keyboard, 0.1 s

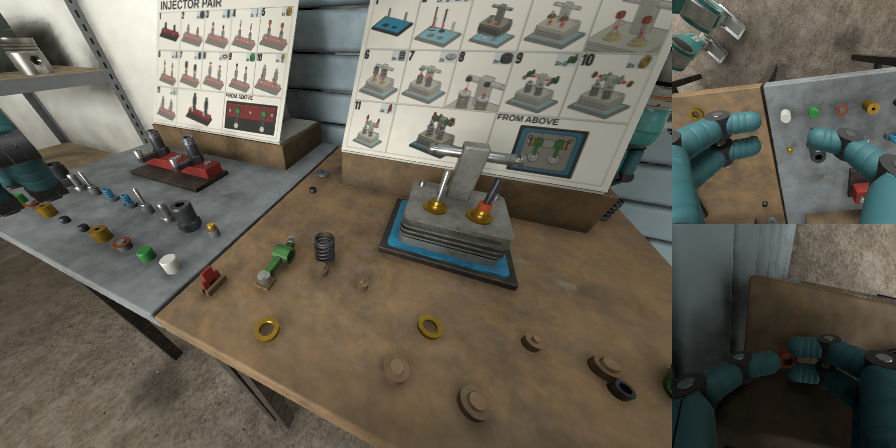R 509 229 415, 3 100 9, -16 10 -98, 5, tips 0 -11 128, 12 11 130, -12 10 130. L -251 98 153, 0 100 0, -84 0 54, 36, tips 0 27 129, 12 -25 131, -12 -26 131. Base. Head -17 40. Camera 251, 0 64 77, 100 0 0

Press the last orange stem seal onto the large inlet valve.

R> x5
